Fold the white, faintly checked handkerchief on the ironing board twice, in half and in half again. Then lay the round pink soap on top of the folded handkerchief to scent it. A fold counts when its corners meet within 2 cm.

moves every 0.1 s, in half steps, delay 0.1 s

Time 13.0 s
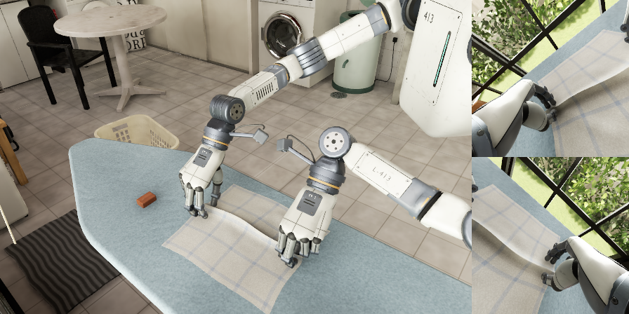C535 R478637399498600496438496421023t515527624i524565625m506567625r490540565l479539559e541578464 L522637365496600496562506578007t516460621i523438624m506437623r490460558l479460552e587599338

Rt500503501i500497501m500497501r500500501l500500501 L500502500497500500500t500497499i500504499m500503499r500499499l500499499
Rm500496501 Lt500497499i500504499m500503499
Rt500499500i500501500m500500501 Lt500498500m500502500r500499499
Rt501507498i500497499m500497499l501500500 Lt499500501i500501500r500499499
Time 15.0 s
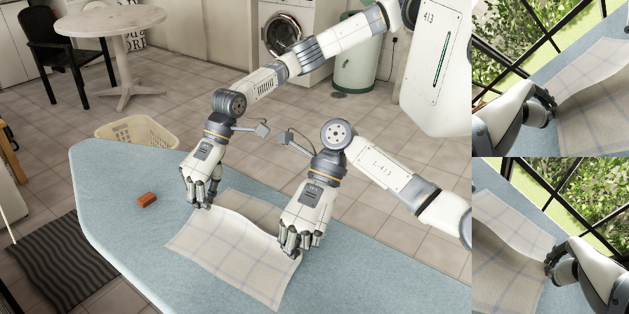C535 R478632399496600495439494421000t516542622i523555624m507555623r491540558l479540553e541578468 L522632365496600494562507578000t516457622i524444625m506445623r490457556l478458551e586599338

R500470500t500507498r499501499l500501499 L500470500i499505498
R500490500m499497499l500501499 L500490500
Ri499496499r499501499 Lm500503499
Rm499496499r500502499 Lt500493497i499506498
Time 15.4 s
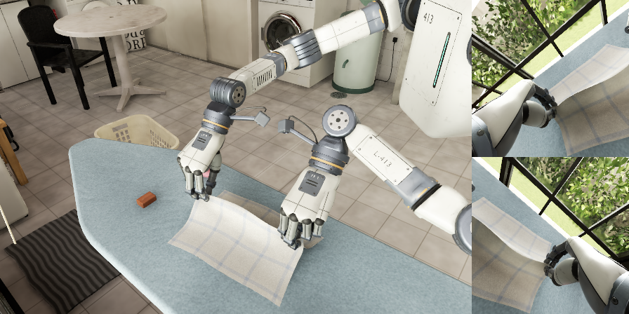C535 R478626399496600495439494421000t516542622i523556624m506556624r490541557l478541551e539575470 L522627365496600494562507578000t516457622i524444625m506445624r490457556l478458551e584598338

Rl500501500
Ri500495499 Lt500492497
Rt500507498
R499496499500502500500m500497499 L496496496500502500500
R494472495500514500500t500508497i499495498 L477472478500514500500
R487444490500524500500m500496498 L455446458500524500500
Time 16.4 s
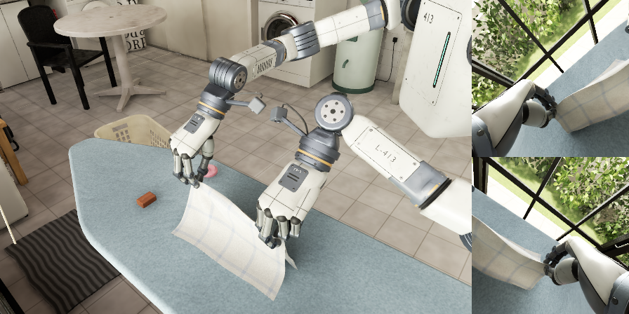C535 R474613396495600496425493434000t516542622i524555625m506554624r490543556l478542551e537568466 L510614354495600495575507565000t516457622i524444625m506445624r490457556l478458551e581588330

R497494506495510509500e498496526 L486496495495510509500
R528536523490504513500 L526538519490504513500
R545558534490500513500 L548556534491500516500
R548560534490498513500 L548556534491498516500
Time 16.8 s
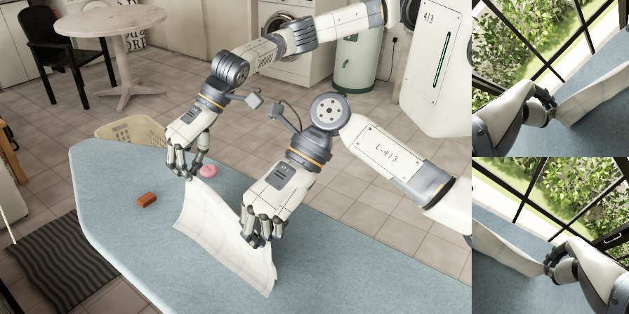C535 R473611397489599492420487441000t516542622i524555625m506554624r490543556l478542551e537567470 L507612352490599492580513559000t516457622i524444625m506445624r490457556l478458551e582587329

R548558531492500512500 L546556533492500512500
R549556532490500510500m500496499 L548556534493500510500
R546552533492500509500 L548554534493500510500
R546552533495500509500 L546554533493500507500
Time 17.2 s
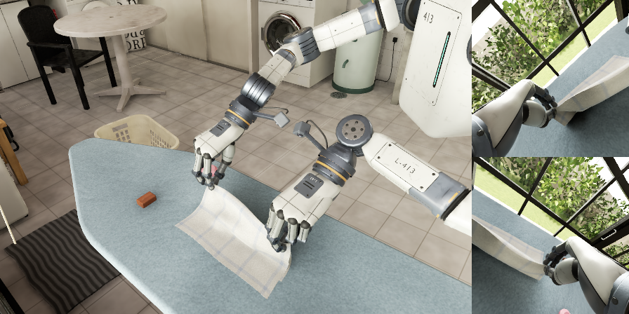C535 R483624404480597485422475442000t516542622i524555625m506554624r490543556l478542551e542579486 L516624360480597486578524558000t516457622i524444625m506445624r489457556l478458551e591593330

R539544529496500507500t500509497 L539544529495500506500
R529532522 L530532520
R516518512499500501500m500496498 L519518512499500501500
hold
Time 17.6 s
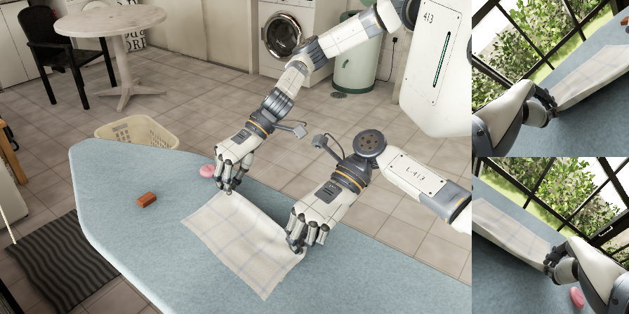C535 R491633411476595482424470443000t516542623i524555625m506553624r490543556l478542551e550587494 L525633366476595482577530557000t516457622i524444625m506445624r489457556l478458551e596598333

hold
R500500500
hold
hold
hold
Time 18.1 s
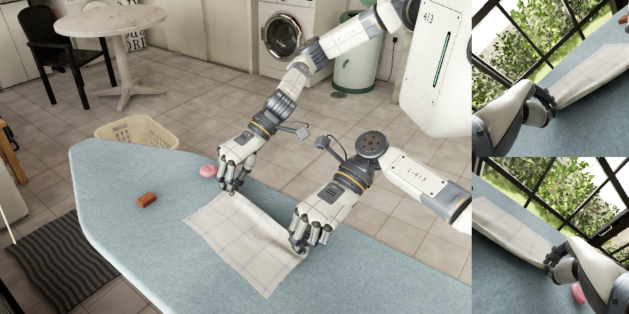C535 R492634411475595482424469443000t516542623i524555625m506553624r490543556l478542551e551588495 L526634366475595481577531556000t516457622i524444625m506445624r489457556l478458551e597598333

R504504504 L509504505
R507506507 L519506512e503502503
R510510507i498494498 L523510516e503506506
R510512507 L519510515
Rt500505498i499496498m500498499r500499502l500499501 L510506510t500496499i499504499m500502500r500501502l501500501
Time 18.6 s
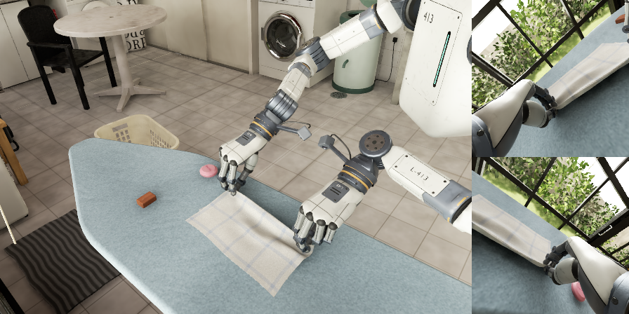C535 R493635412475595482424469443000t516542623i524555625m506553624r490543556l478542551e552589496 L529635369475595481576531556000t516457622i524444625m506445624r489457556l478458551e598599334

R500500500t499497500i500502499m500504500r500499504l501498505 L503502503t499505501i499499500m500497501r500502506l501501503
R494498497t499491501i500506500m500507501r500497507 L497500497t499510502i500496500m500494501l501503506
R491496495t499489502i500508501m500509501r500498508l500499504 L493498493t499512502i500493500m500492501l501502507
R493496493t499490502i500508501m500508501r500499505 L490494493t500510502i500493501m500493501r500500502
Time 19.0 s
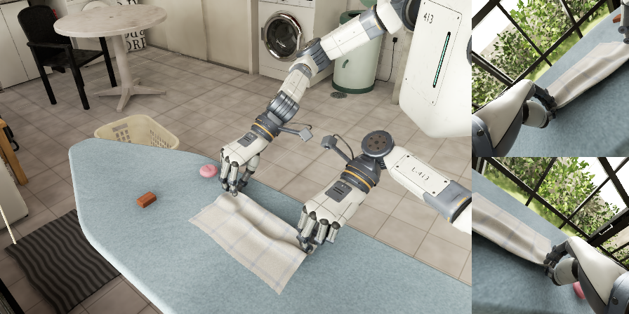C535 R494636413475595482424469443002t516540623i523556624m506556624r490541560l479540555e552589497 L530636370475595481577531556002t515460623i523443625m506443625r490459561l478460554e598600335

R493496493t500492501i500506501m500506501r500500502l500500502 L491496495t500508500i500494500m500495500r500500502l500500503
R493496493i500504500m500504500r500500501 L493496496t500506500i500496500m500496500r500500502
R491496495501500499500r500500501 L493496493501500499500r500500502
R493500496510500487500l500500501 L493500493508500488500
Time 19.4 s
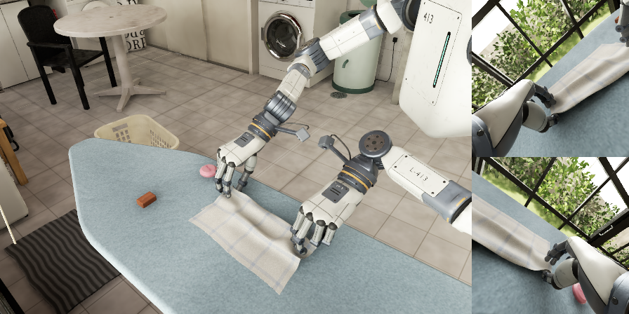C535 R492635411475595482424469443022t515529625i523565626m506565625r490540565l478540557e551589495 L528635368475595481577531556021t515471624i523435625m506435625r490459563l478461559e597599334

R496504496518500475500 L494504495516500477500
R496506496520500472500e462456467 L496506496520500472500t500499500r500501501
R496506496518500475500l501500501 L496506499519500474500
R496504499514500480500 L497506500512500484500
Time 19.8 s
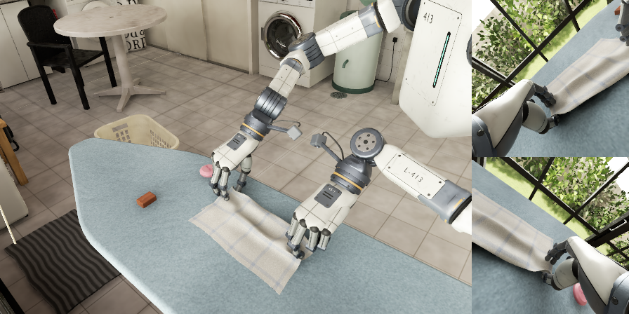C535 R491636410489599492421487441024t515527625i524566625m506566625r490540566l478540558e545582489 L527636367489599492580514559024t515473624i524434625m507434625r490459565l478461559e595597332

R500506500508500486500 Lr500500501
R500502500504500493500l500499501 L500504500500500497500t500501500r500500501
hold
hold
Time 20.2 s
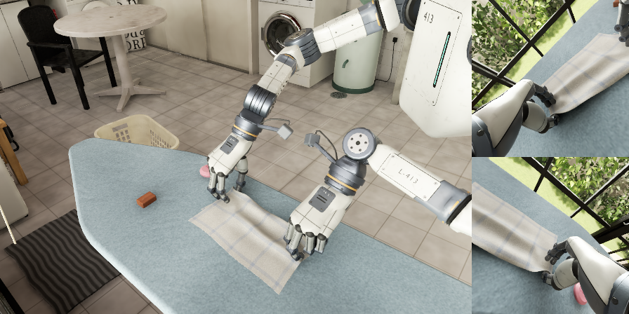C535 R491637410500600499420500440024t515527625i524566625m506566625r490540566l479540559e542579485 L527637368496600497580504559023t515472624i524434625m507434625r490459566l478461559e594596332

hold
Li500499500
hold
R499504501
Lt501501501
Li500500501
hold
Lt501502500
hold
R500506500501500499500
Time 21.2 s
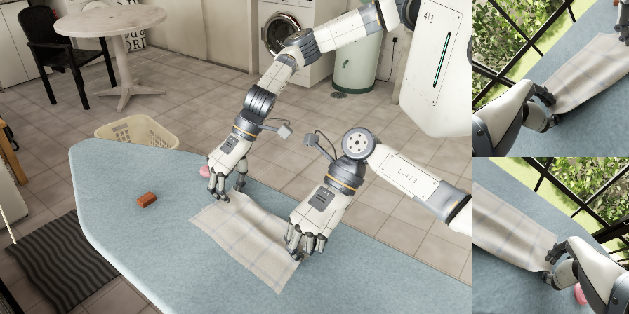C535 R491637410500600499420500440023t515527625i524566625m506566625r490540566l479539560e542579485 L527637368497600497580504559023t515473624i523434626m507434625r490460566l478461559e594596332

R501506501i501500500m501500501 L503504500t500496499i500503499m500501499
R506506505m501501501 L504504501t500491499i500505499m500503499r500500498l501500499
R509506508 L506504503499500501500t501487497i499508498m500505498r500500497l501500497
R513508510503500497500 L504504504t501487496i499508498m499506498
R514508508i500501500 L504502504t501490497i499506498m499505499r500500497
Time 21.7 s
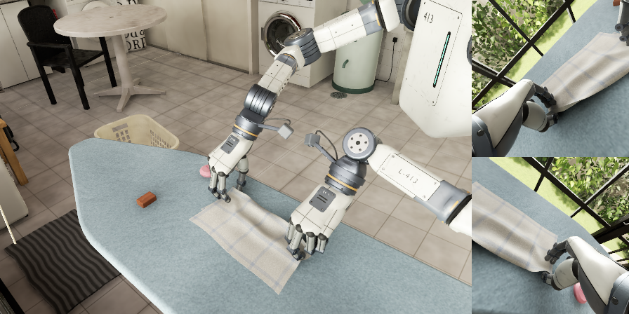C535 R492637411500600499420500440024t515527625i524566625m507567625r490540566l479539560e542579486 L528637368496600497580505559013t516466623i523438625m507436624r490460565l479461558e595596332

R513508510501500499500 L504502504r500500497l501499498
R513508510i499500500 L504502504499500501500m500502500l501499498
R513508510m499499500 L506502503t500496499i500503500m500502500r500500497l500499498
R513508510m499498500 L506502503m500503499l500500498
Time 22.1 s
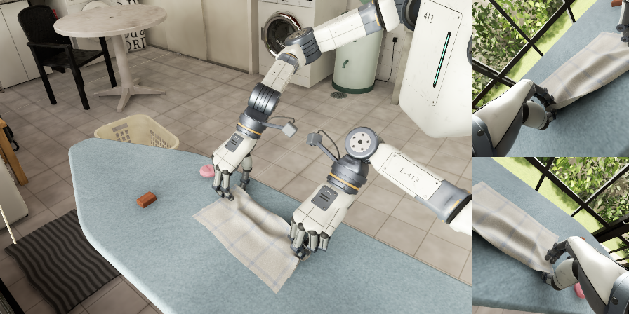C535 R494637413500600500420500440025t515527625i524568625m507568626r490540566l479539560e543579488 L528637369495600496580506559001t517458621i523443623m506440623r490460561l479460555e595597333

R513508510i499498500 L506502503499500501500t500496499i500504499r500499497l500500498
R514508511 L504502504t500496499m500503499r500499497l500499498
R513508510m500498500 L504502504t500496499l500499498
R512508511i500497500 Li499504499r500499498
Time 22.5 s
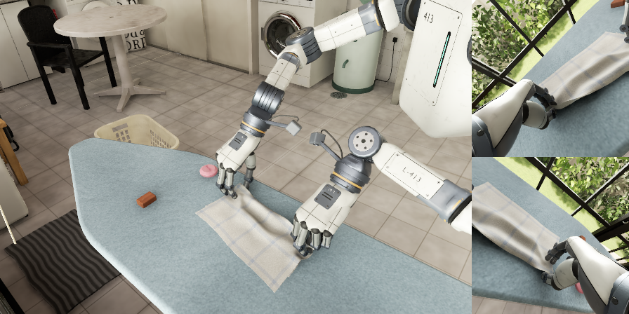C535 R496637414500600500420500440025t515527625i523568626m506567626r490540566l479539560e544580490 L529637369494600496580507559000t517457621i523443624m506442623r490459558l479460553e595597333

R510508510 L501502501m500503500l500499499
R507508507 Li499505499r500499499
Lt500495499r500499499
Ri500496499 Lm500503499
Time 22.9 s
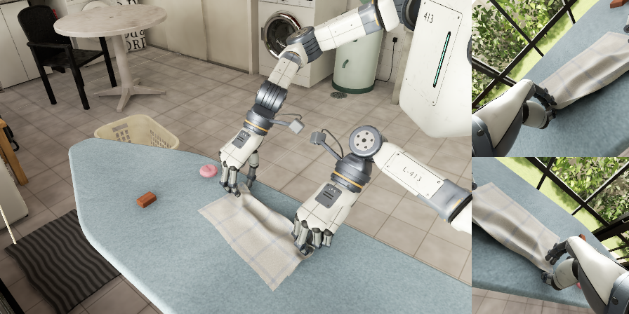C535 R498636415500600500420500440024t515527625i524568626m506566625r490540566l479539560e544580492 L530637370494600496580507559000t516457622i523443624m506443623r490458556l478458551e596597333

Lt500494498i499506498m500503499
Lt500494498m500504499
hold
Ri500497499
Rm501501500 Lt500493497
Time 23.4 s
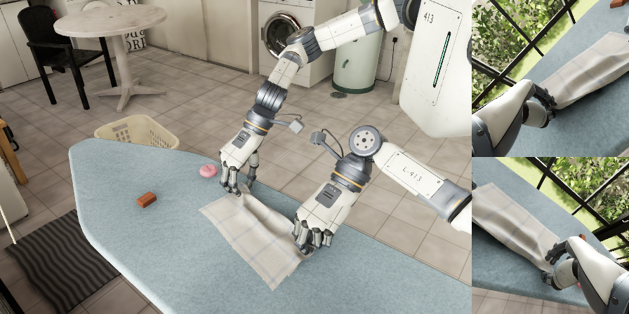C535 R498637416500600500420500440023t515527625i524566626m506565625r490540566l479539560e544580492 L530637370494600496580507559000t516457622i523444625m506444624r490457556l478458551e596597333

hold
L501498501503500497500t500497499i500504499m500502499r500501502l501501502
R504506501m500501500 L501496501t499506501i500498500m500497500r500502507l501503504
Ri499499500 L503496503503500497500t499510502i501495501m500495501r500502506l501502507
